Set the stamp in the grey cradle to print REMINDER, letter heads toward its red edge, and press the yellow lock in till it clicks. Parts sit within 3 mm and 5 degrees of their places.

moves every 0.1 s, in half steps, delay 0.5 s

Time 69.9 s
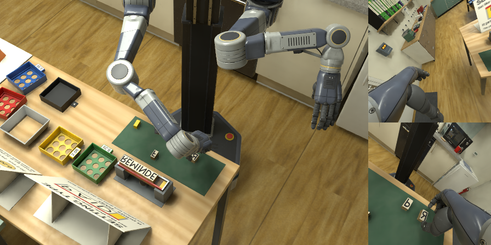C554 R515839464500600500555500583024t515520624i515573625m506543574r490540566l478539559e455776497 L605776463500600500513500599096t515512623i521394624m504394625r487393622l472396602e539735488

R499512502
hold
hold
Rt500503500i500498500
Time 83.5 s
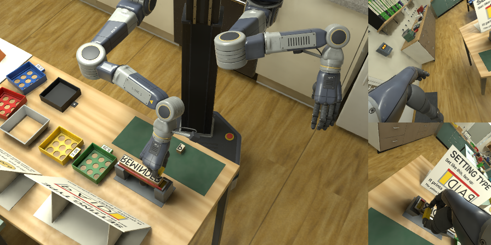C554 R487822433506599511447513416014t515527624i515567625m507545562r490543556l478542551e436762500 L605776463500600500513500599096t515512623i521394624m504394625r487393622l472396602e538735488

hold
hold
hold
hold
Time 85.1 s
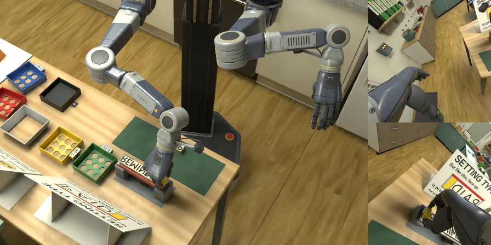C554 R489825428507599510447512416014t515527624i515567625m507545562r490543556l478542551e440763498 L605776463500600500513500599096t515512623i521394624m504394625r487393622l472396602e539735488

R500502500495500504500
R502502504490500505500
R503502507487500509500
R505502508486500510500
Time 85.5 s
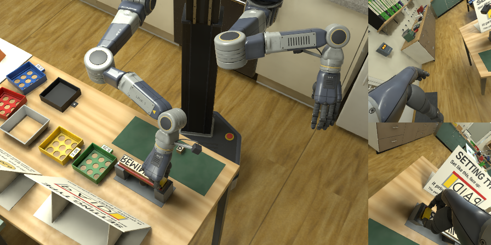C554 R487827429507599510447512416014t515527624i515567625m507545562r490543556l478542551e439764499 L605776463500600500513500599096t515512623i521394624m504394625r487393622l472396602e539735488

Rt502514496
R502500504497500501500
R501498503
hold
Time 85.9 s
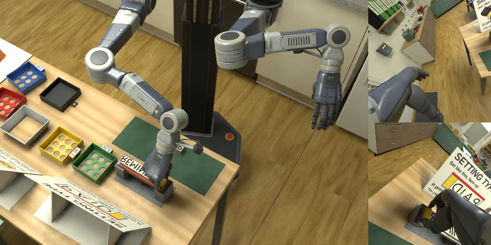C554 R488828429503600504446505416014t515527624i515567625m507545562r490543556l478542551e439764498 L605776463500600500513500599096t515512623i521394624m504394625r487393622l472396602e539735488

hold
hold
R501498503
hold
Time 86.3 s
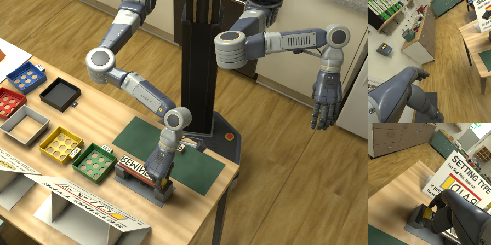C554 R488828429500600500446500416014t516527624i515567625m507545562r490543556l478542551e439764498 L605776463500600500513500599096t515512623i521394624m504394625r487393622l472396602e538735488

hold
R501500503t501507499i501493499
Rt501500500i500499500
Rt500498500i500501500
Rt500497500i500503500
R499498502t500497500i500504500
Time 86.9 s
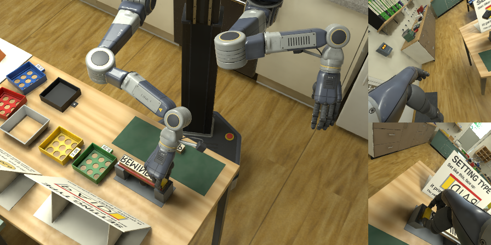C554 R488828429500600500446500416014t516527624i515567625m507545562r490543556l478542551e439764498 L605776463500600500513500599096t515512623i521394624m504394625r487393622l472396602e539735488

R499496502t500497500i500504500
R499490502t500497500i500502500m500500501r500499501l500500501
R501486503t500497500i500501500m500499505r500498504l500498504
R501482506m500498507r500499503l500499503
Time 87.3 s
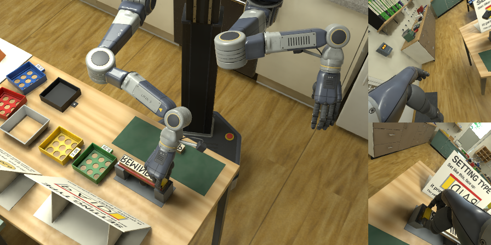C554 R488828429500600500446500416017t516525624i515569625m507545562r490543556l478542551e439764498 L605776463500600500513500599096t515512623i521394624m504394625r487393622l472396602e539735488

R503480507t499498500m500498508r500499506l500499504
R509484515i500501500m500500506l500500503
R517492525m500501504l500500503e504492498
R516498524r500500502
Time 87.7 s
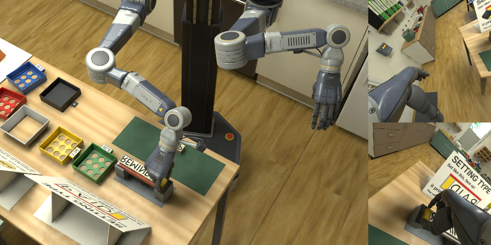C554 R488827429500600500446500416022t516522624i515573625m507545563r490543556l478542551e439763498 L605776463500600500513500599096t515512623i521394624m504394625r487393622l472396602e539735488

R512500519r500500502l501500502
Rm500500501r500500502
R501500506
Rr500499501l500499501
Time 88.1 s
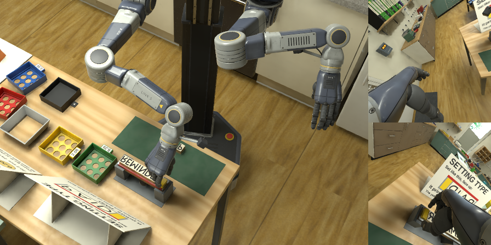C554 R490824431500600500446500416023t515520624i515573625m507543572r490541563l478540556e439762498 L605776463500600500513500599096t515512623i521394624m504394625r487393622l472396602e539735488

hold
R499500502
R499504502
R499508502
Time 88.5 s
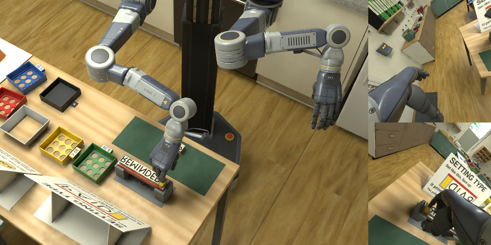C554 R492824434500600500446500416024t515520624i515574625m507544574r490541565l479540558e439762498 L605776463500600500513500599096t515512623i521394624m504394625r487393622l472396602e539735488

R498510503
R498508503
R500508504
R500508504
hold
